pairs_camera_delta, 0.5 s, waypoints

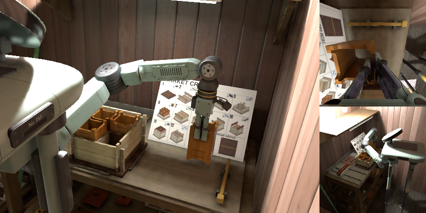R 149 99 983, -6 91 41, -34 37 -86, 7. Base. Camera 663, 6 -91 -41

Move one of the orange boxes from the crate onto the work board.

position x=-2 y=+30 z=+14 rotation rx=+0.1 ry=+0.0 rz=+0.0 grip=-7 | base forward=+0 left=+0 turn_left=+0.0
